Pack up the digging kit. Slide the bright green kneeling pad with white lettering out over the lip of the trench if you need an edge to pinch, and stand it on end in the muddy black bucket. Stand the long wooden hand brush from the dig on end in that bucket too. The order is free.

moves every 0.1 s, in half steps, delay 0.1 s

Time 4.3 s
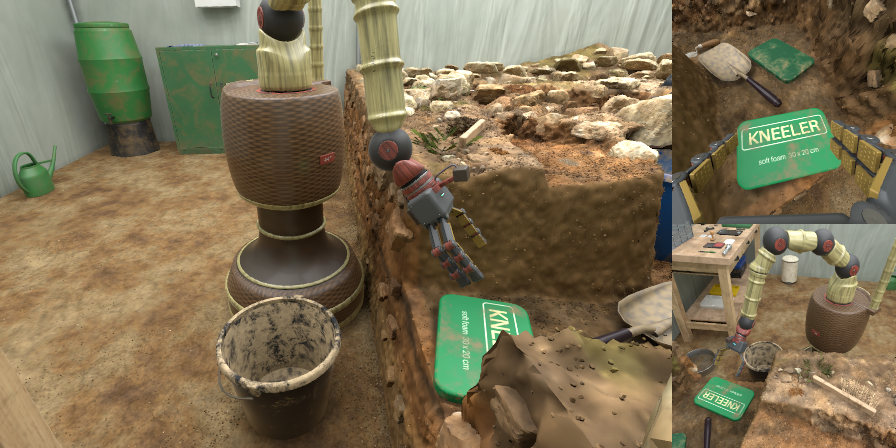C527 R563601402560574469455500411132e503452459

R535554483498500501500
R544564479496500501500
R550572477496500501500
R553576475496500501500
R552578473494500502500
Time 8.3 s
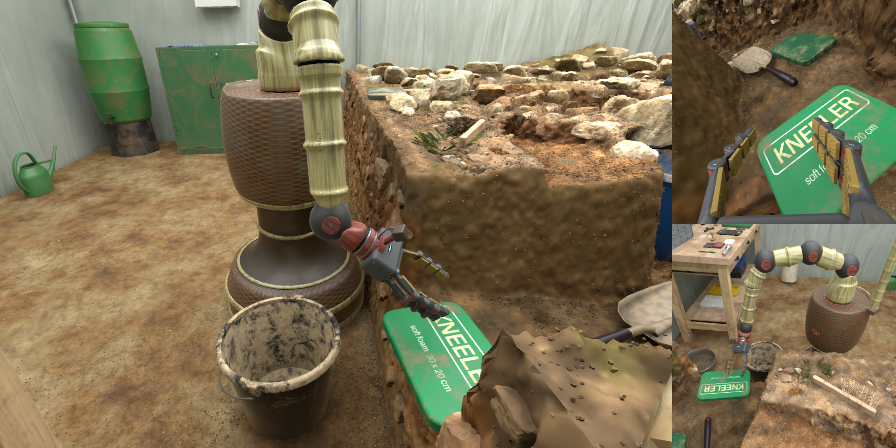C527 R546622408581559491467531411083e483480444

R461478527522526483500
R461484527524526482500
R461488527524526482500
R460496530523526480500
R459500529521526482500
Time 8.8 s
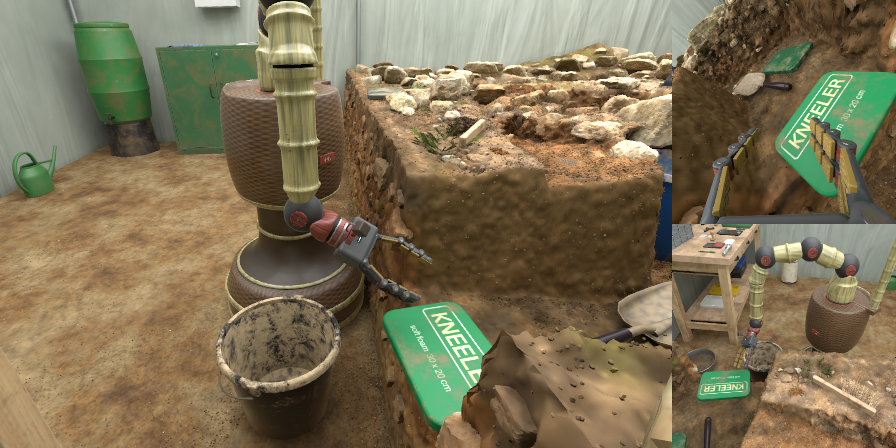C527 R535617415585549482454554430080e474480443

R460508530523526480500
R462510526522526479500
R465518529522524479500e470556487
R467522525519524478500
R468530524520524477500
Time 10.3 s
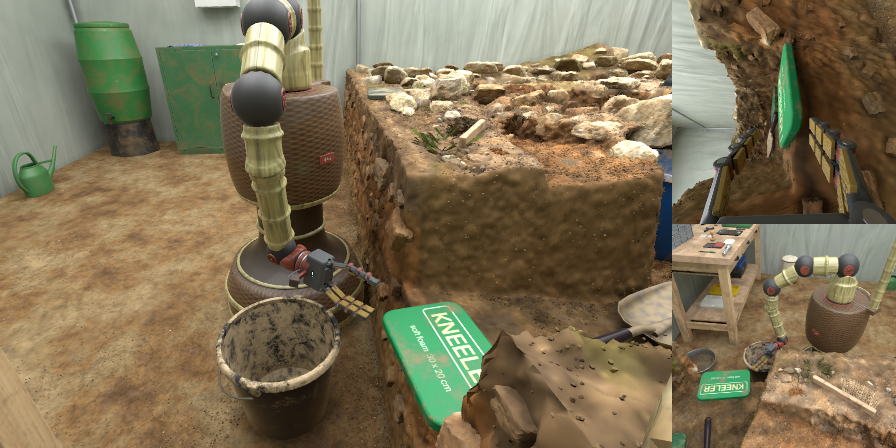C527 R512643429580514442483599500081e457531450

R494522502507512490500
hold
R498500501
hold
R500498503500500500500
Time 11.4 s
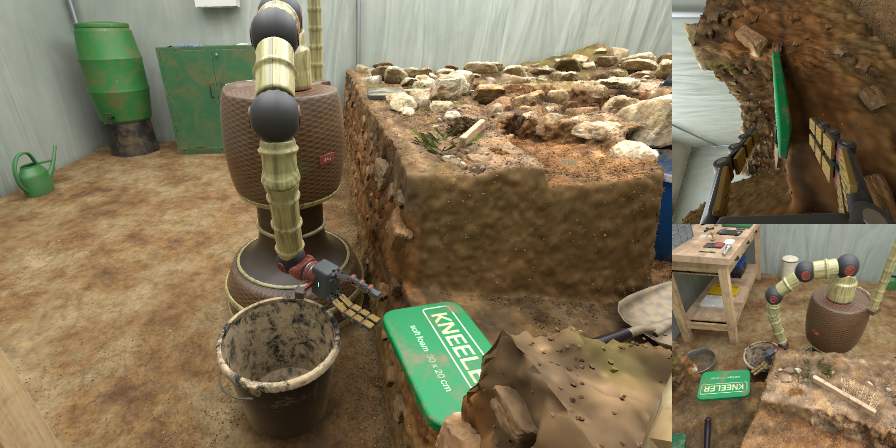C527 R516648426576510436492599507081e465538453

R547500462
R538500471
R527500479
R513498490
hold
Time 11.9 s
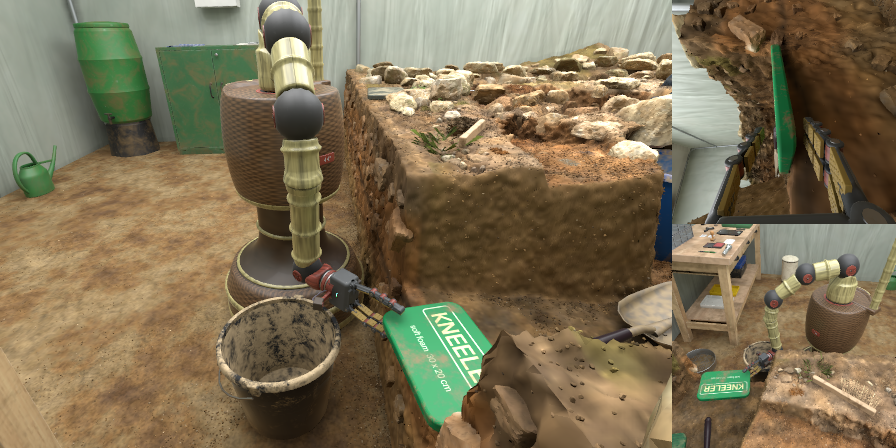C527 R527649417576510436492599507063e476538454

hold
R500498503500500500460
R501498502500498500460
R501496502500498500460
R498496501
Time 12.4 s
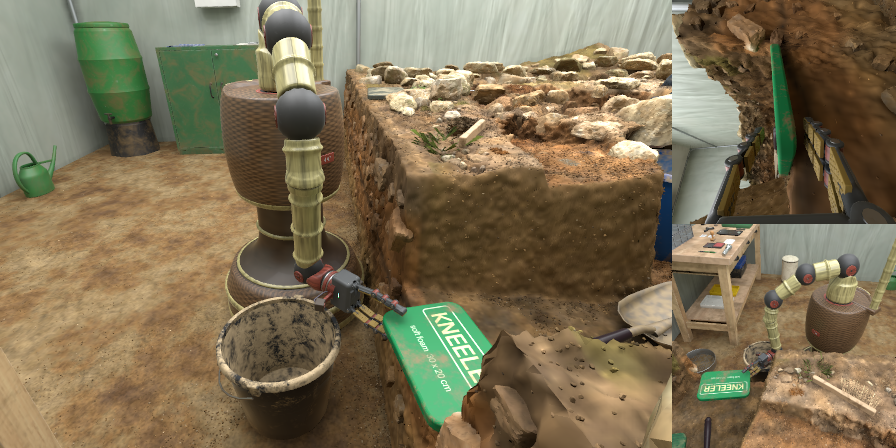C527 R528649417576510436492599507063e476538454

R498496501498502501460
R498496501498502501460
R501496502500500500460
R500496500500500500464
R500496500
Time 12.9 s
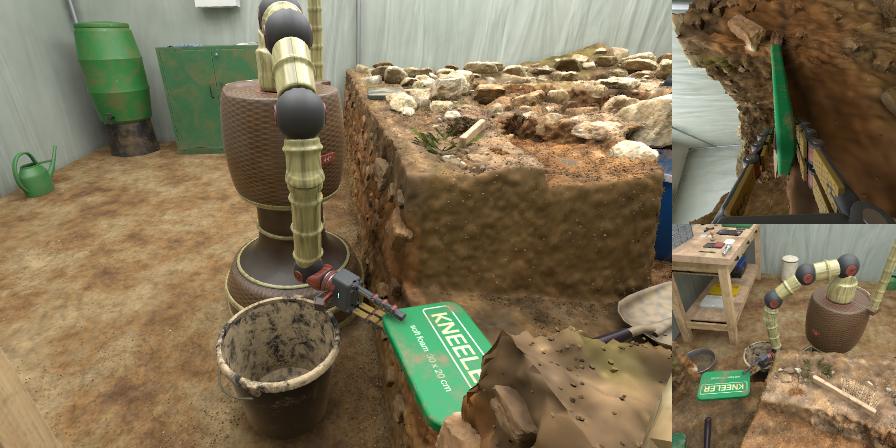C527 R527649417576511436492599507028e476538454

R500498500500500500500
R500496503
R497486510
R493470518
R489452526
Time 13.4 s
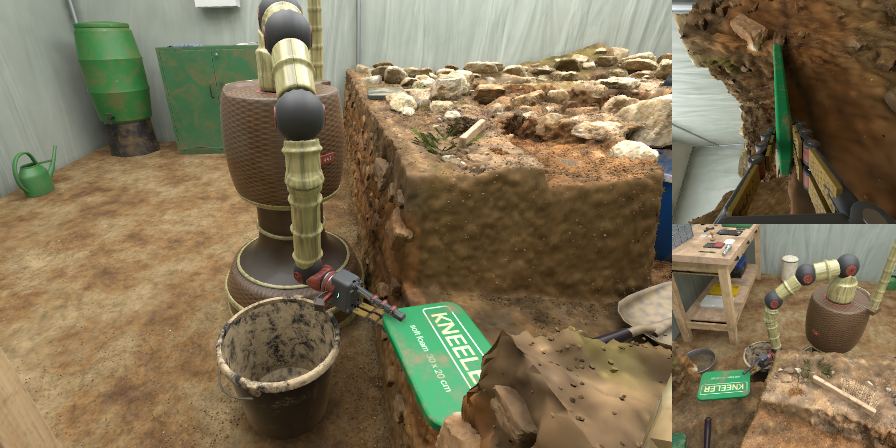C527 R527648417576509436493600506022e476538454

R489436526
R493428518
R497432512
R498446507
R499462506
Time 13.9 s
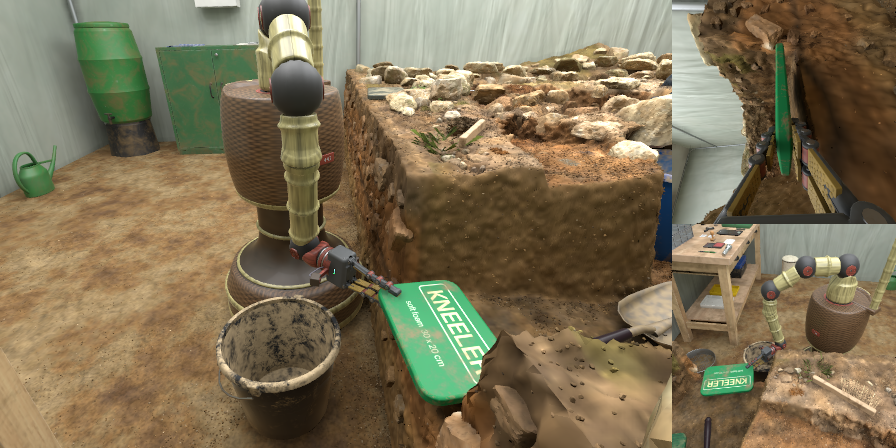C527 R525634423576512436491599508021e476523449

R500478503
hold
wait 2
R500496500
hold
R500496500
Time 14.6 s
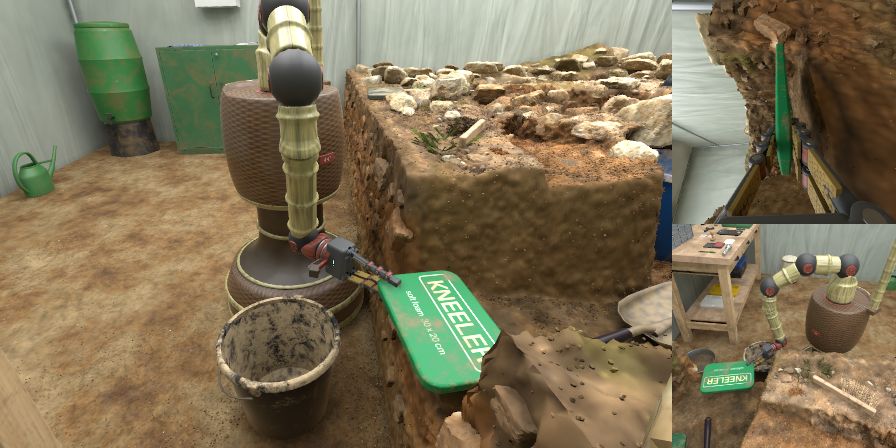C527 R525629423576511436492599507021e476519448

R500496500
hold
R500496500
hold
R500494500
R500486503503506498500
R496474505509512498500
R493462510516518498500e538450491
R488452514520520497500e546438488
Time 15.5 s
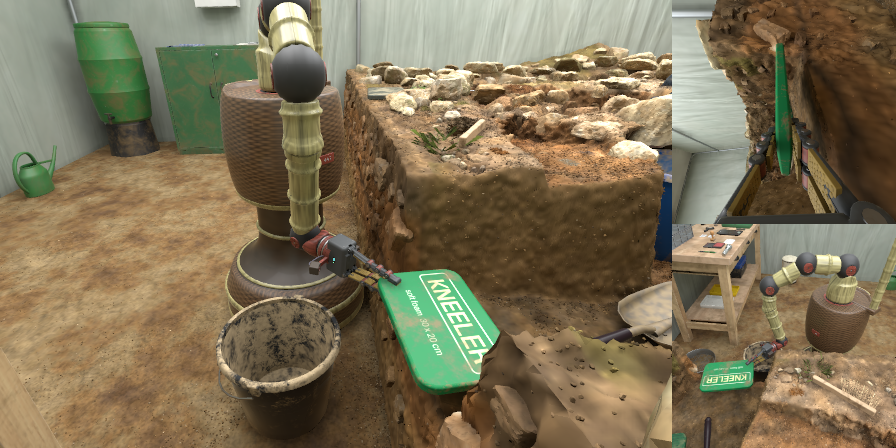C527 R524627423573513433493599511021e478516448

R484446519523524498500
R480442520524526495500
R477444525524528495500
R475444524524528495500
R476446521524526495500
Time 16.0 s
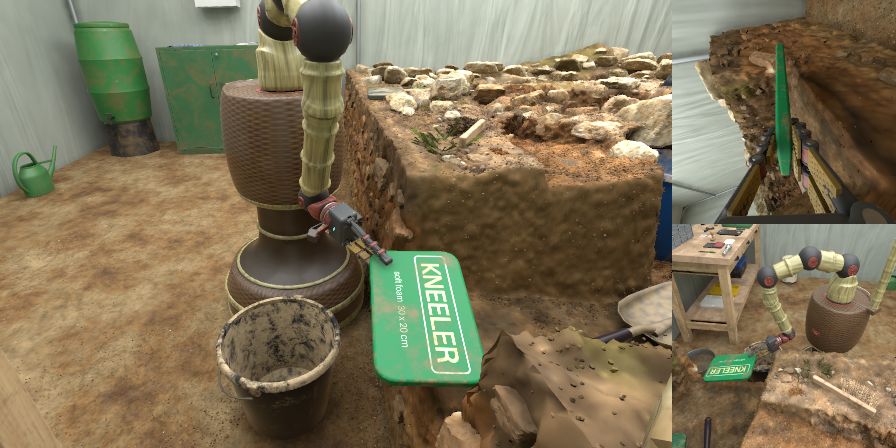C527 R520614428557528423499594534021e491497448

R476448515524526492500
R477450512523528490500
R477452510521530492500
R476456508520530490500
R476460505519530488500
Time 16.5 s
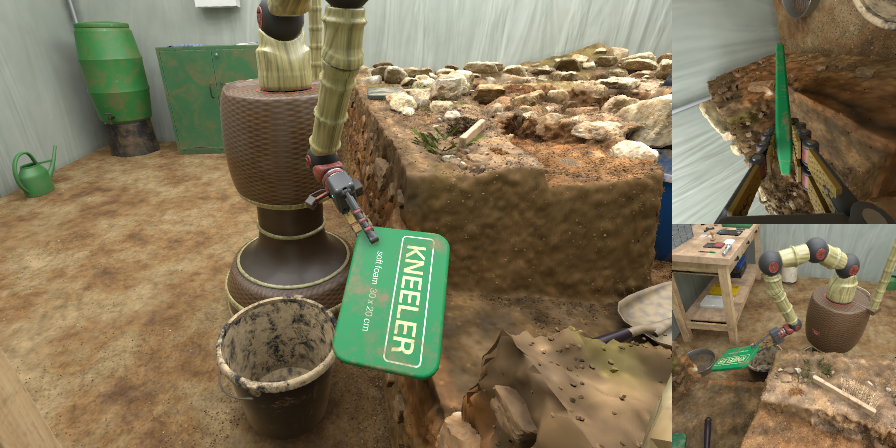C527 R513602432539544419516584553021e503475453

R475464504519530488500
R472466503519530488500
R469470506518532487500
R468472507515532486500
R466476508513532488500
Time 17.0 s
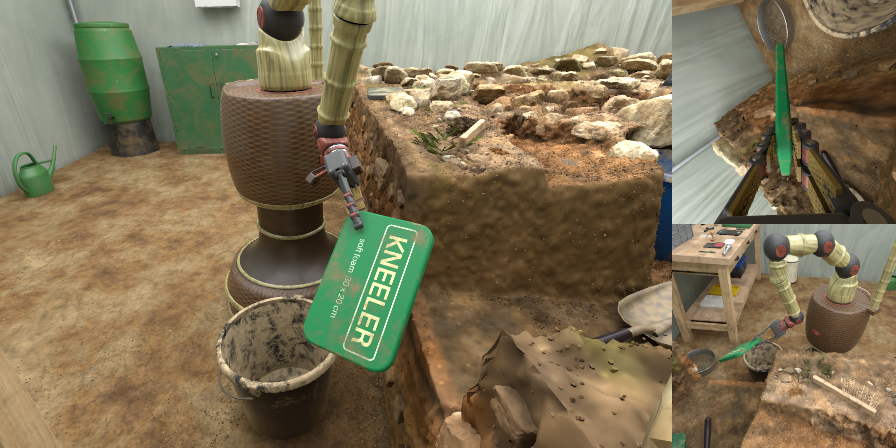C527 R506593434521556420540570559021e507456460

R463480508512532486500
R461484512512532486500
R460484513511532484500
R456488515511532484500
R455492514508534484500
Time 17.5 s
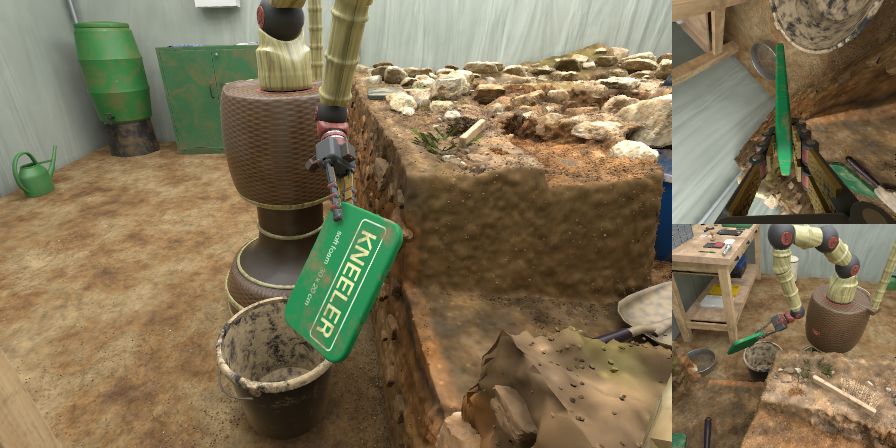C527 R496589436505564424564556552021e507444464

R457494513506534485500
R458498514506534485500
R458500511504534485500
R460502510504534485500
R463502508504534485500
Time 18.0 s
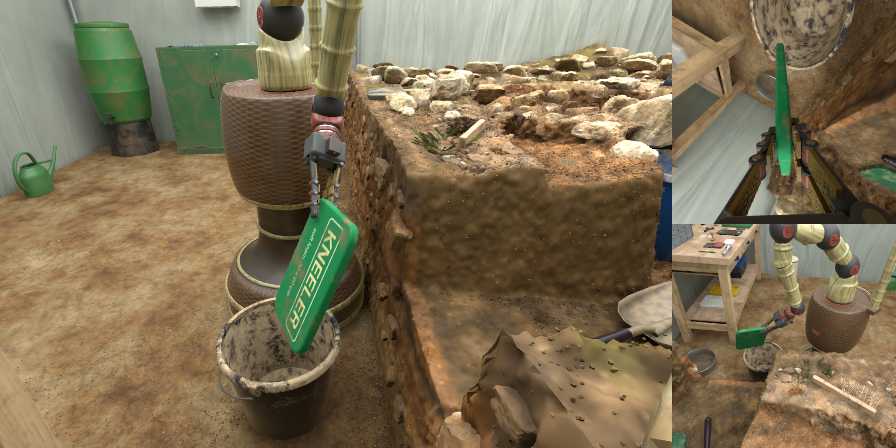C527 R485588440492570429585542532021e504440465

R465502507501534484500
R466504508501534484500
R466506511501534484500
R465504514501534484500
R463502518501534484500
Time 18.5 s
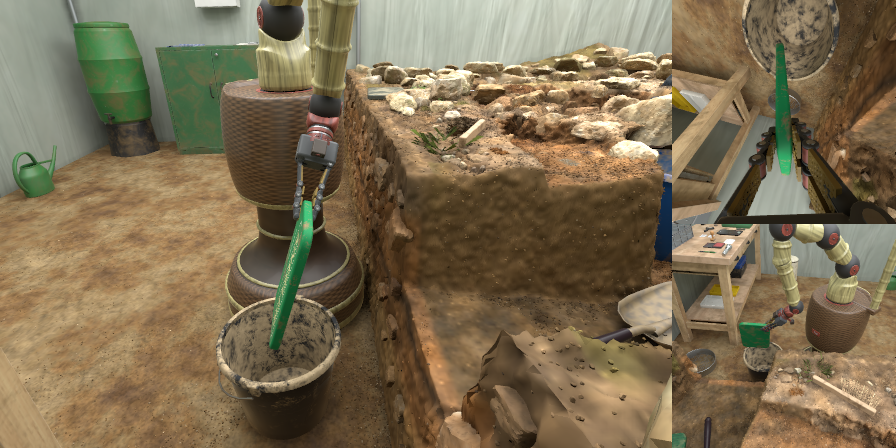C527 R476590441481573435596528504021e500439464

R464502522500534483500
R465502527500532483500
R469506526498530484500
R475508524498526484500
R483510518499520488500
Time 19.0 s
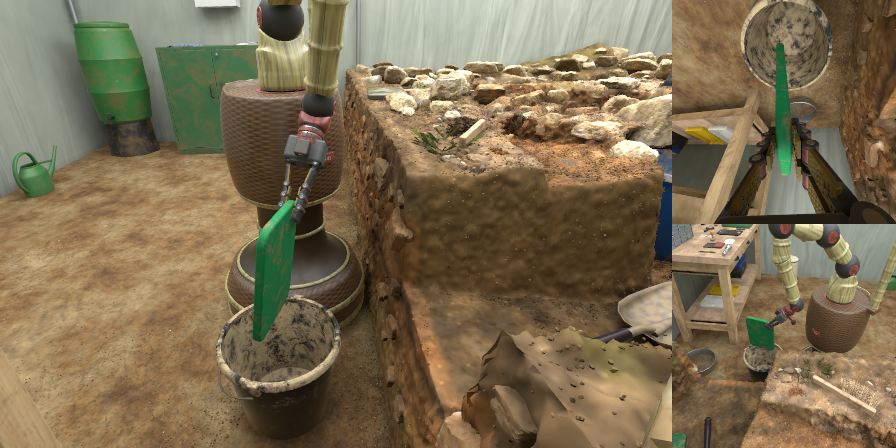C527 R467592447474577442596513475021e496438463

R493508510498514491500
hold
R500498503
hold
hold
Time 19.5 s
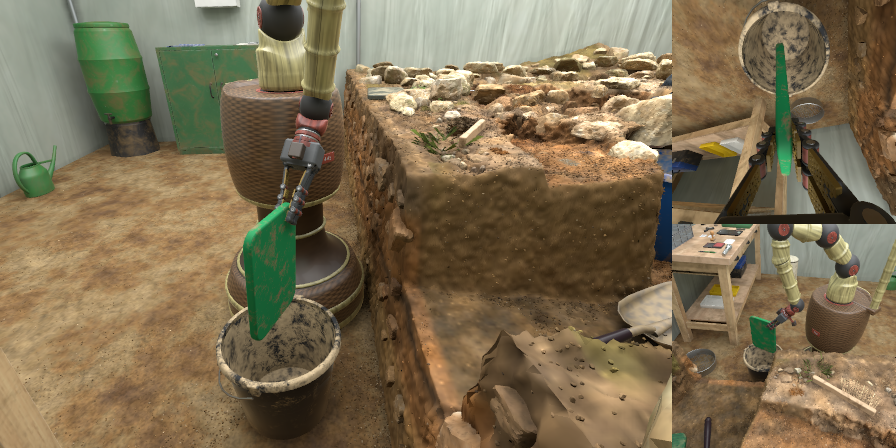C527 R465594449473578444593507464021e494440462

hold
hold
R503518500
R507544500501500502500
R513570500
R517586500500500503500e541598474
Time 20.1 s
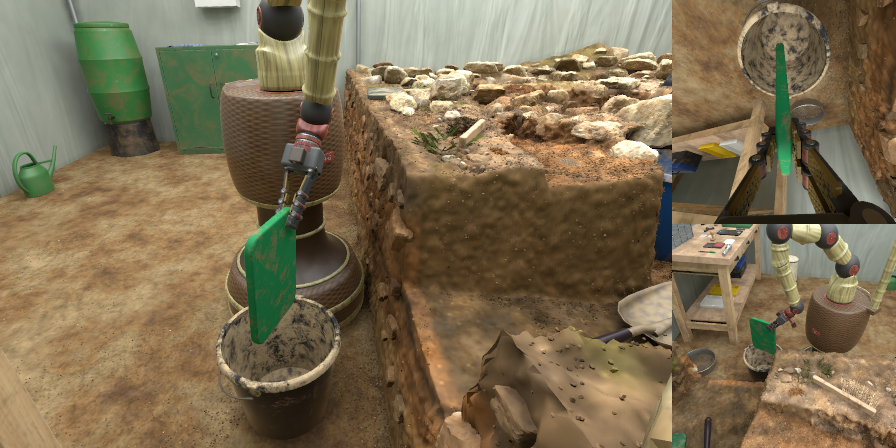C527 R465599449473579444593507464021e496445460

R517598500500500503500e541612471
R518602497
R516602495501500502500
R518600497502498503500
R518596497
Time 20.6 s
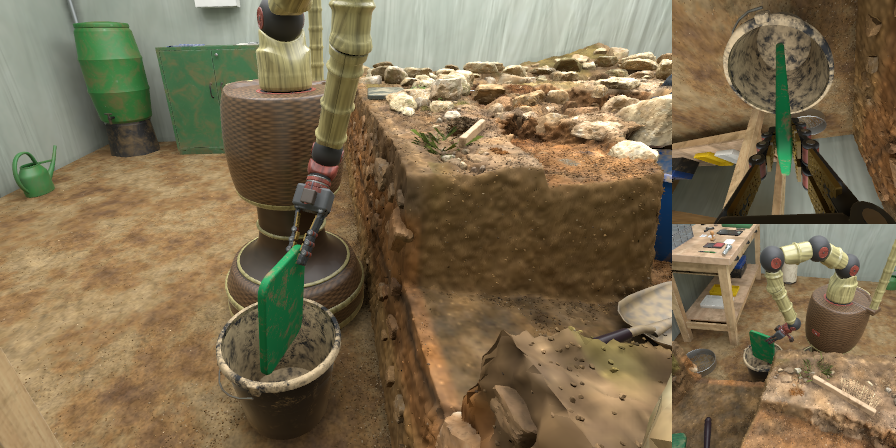C527 R470625448470578445593510464021e506473455

R516594498
R515594496500500500500
R513594498501500502500
R515588496
R513580498501500502500
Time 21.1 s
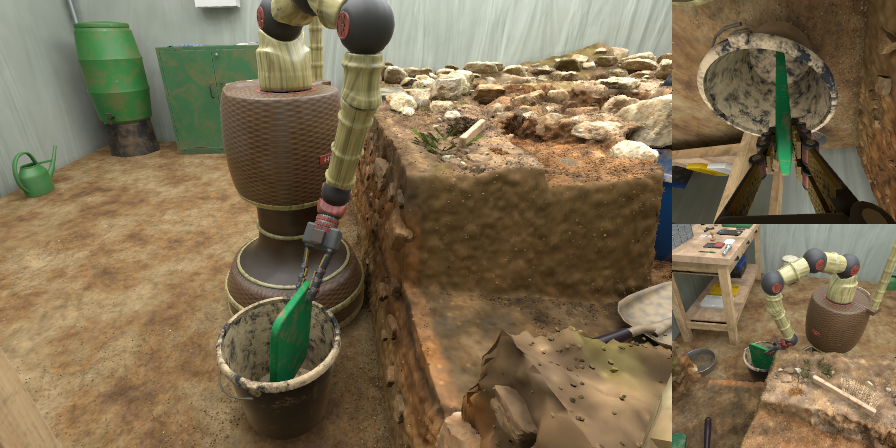C527 R474652446469578446593512464021e511499457

R509564498
R504548499
R503536500
R501528502500500500525
R498514501
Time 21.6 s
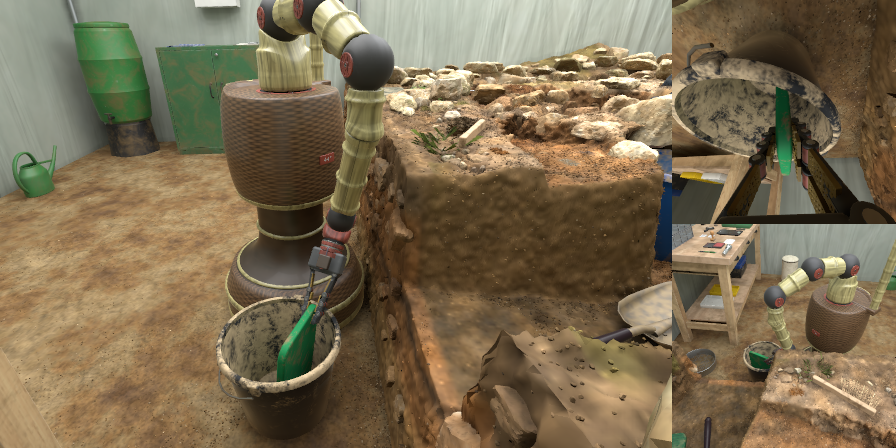C527 R476669446468578447592513464021e512515460

R498502501
hold
R500498500
hold
hold
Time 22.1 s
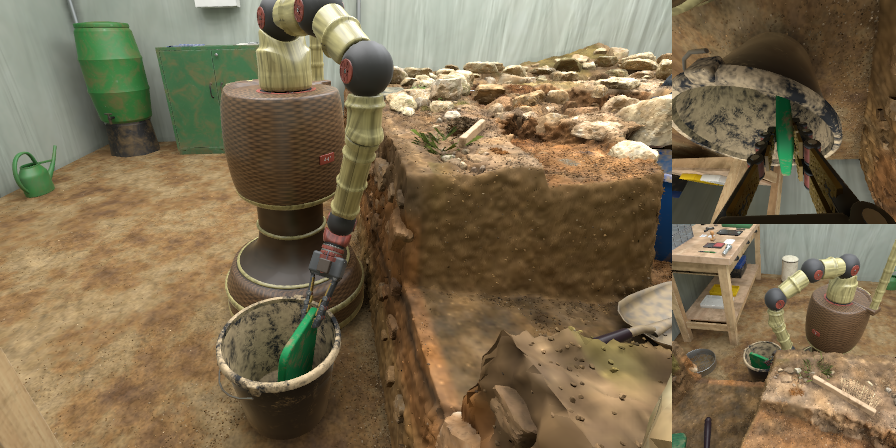C527 R476672446468578447592514464027e512517460

hold
hold
hold
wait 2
R509478508
R518456517
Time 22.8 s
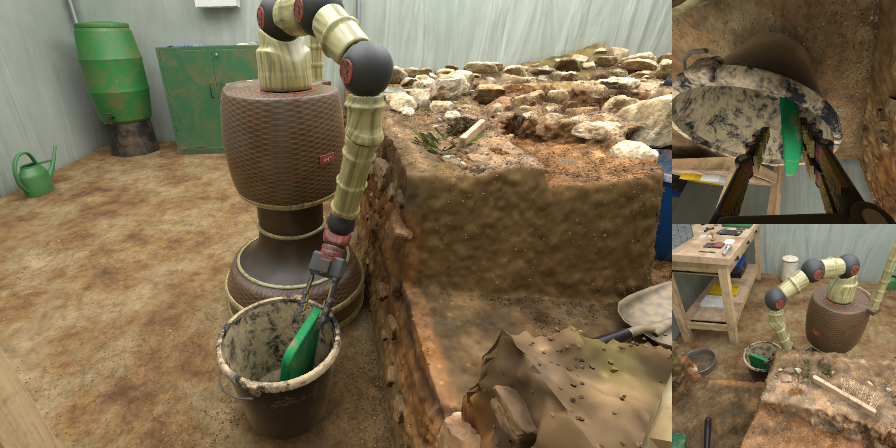C527 R476672446468578447592513464046e512517460

R526438521
R528432524500500500515
R528426524503500498500
R524420525508502497500
R520408520515508496500
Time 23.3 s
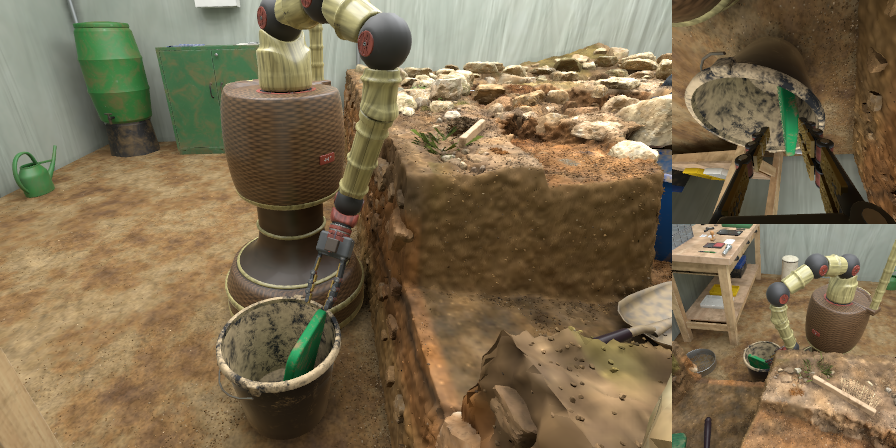C527 R482657451469579447593513465046e521502464

R516396515522512496500
R516388508525514496500
R512386503525514496500
R516388498522514496500
R518388497520514493500
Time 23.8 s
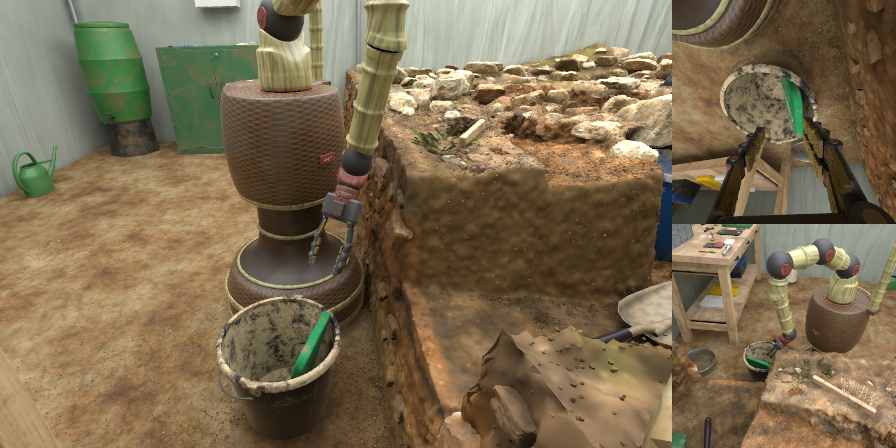C527 R487630455468588464590516459061e520467464

R522388496516512491500
R524388495512510486500
R526388495508510484500
R530388497504510482500
R536390501500508480500
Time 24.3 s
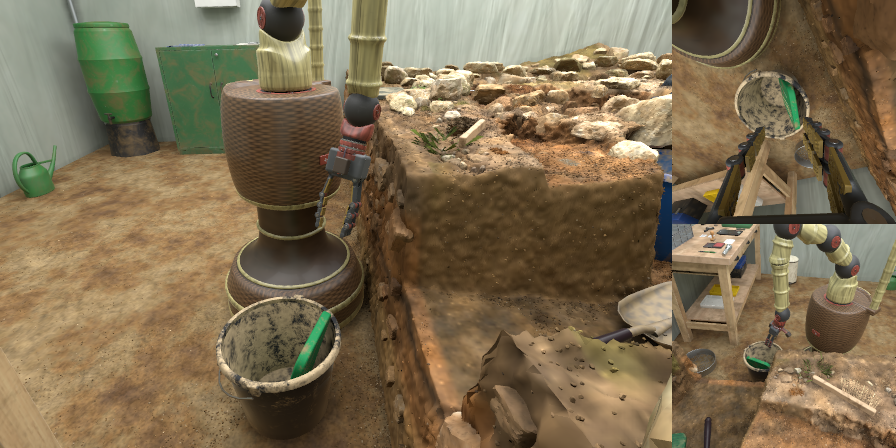C527 R493601454475594479587512452061e509431471

R538392504498508477500
R543396510496506475500
R548398517498504474500
R551406524501504472500
R553416530503502470500
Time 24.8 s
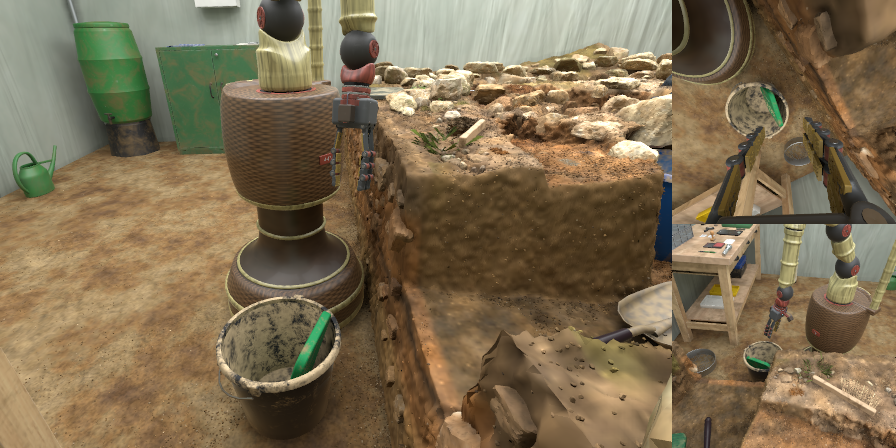C527 R504573456494597477585493447061e496404490

R553432537504500472500
R554444545507500472500
R556454551510498470500
R562458556516496468500
R571464564520494467500e479494536
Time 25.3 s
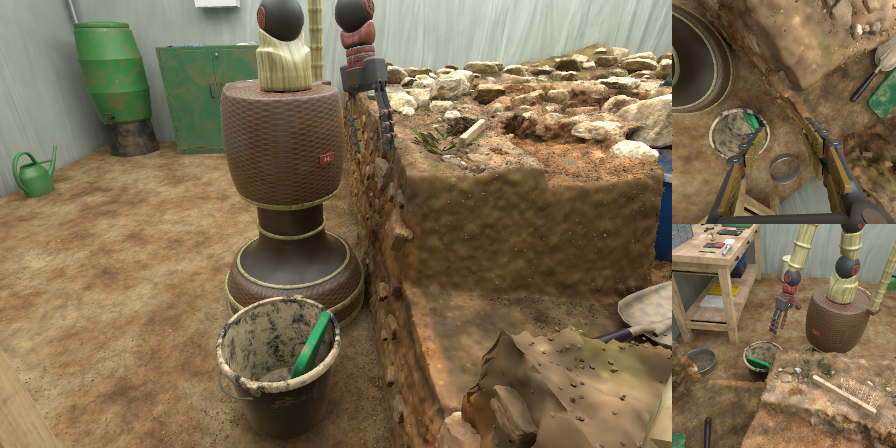C527 R519556466518597481580474446061e484393512

R582472568525492471500e500498510
R586478570531492474500
R590478570534490479500
R592478568536490485500
R594478564538490491500
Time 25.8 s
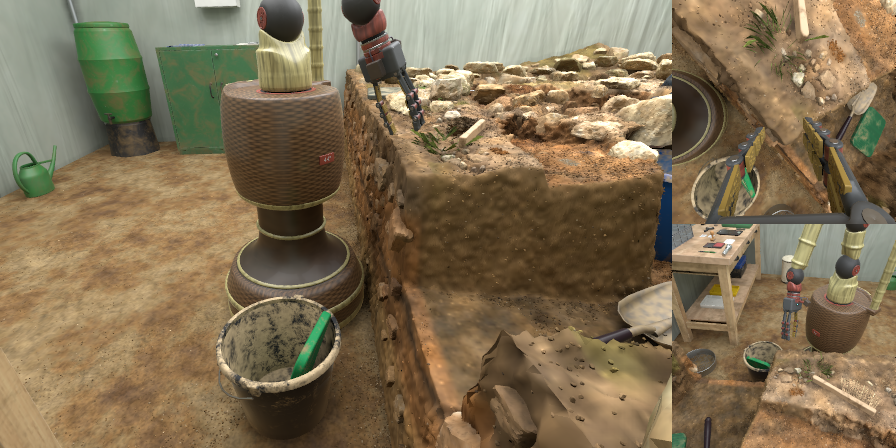C527 R540550484540591505577469444061e484392516

R594478564538490497500
R594478562538488501500
R593478560535488503500
R589482555534488505500
R580484550529490505500
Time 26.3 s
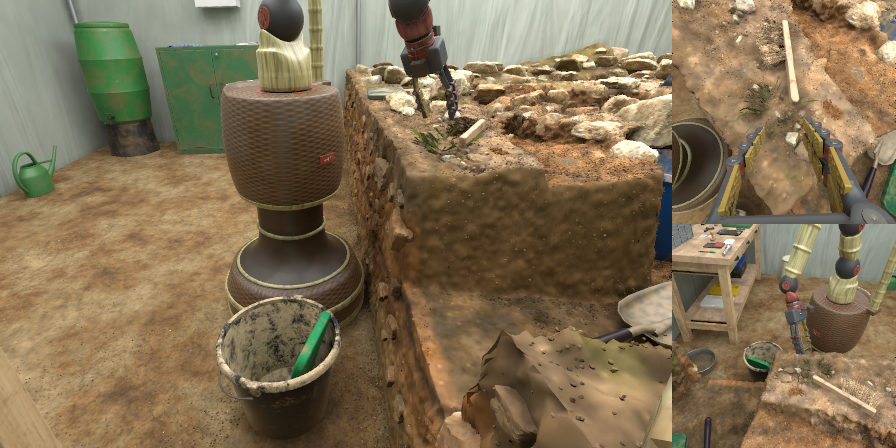C527 R564545500539584537582487444061e499396511

R561488537522492503500
R541490524516494501500
R518492511
hold
hold
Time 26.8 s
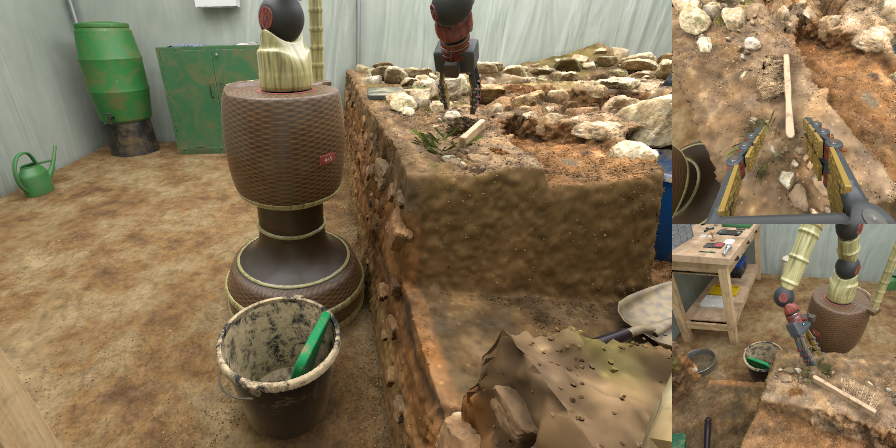C527 R579543509532578553586500448061e510402509

hold
hold
R501500502500500500493
R507512510
R517528520
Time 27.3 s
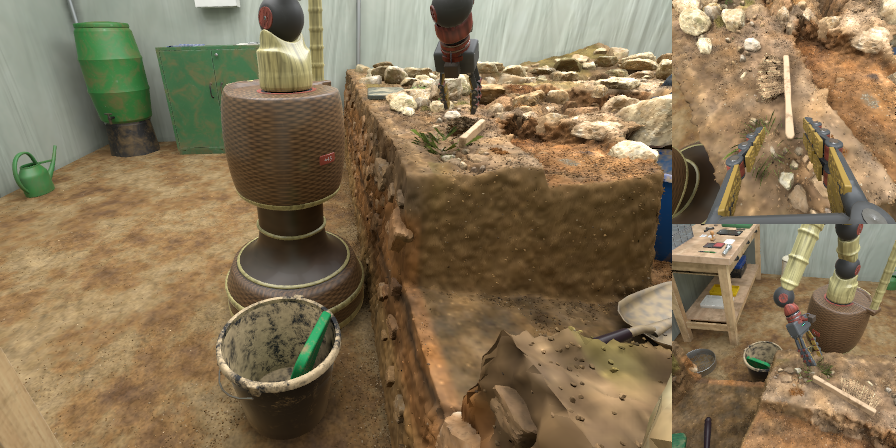C527 R579543509533578553585499448061e510402508

R529546531503502500500
R535558539
R531560537
R526554531
R515548524
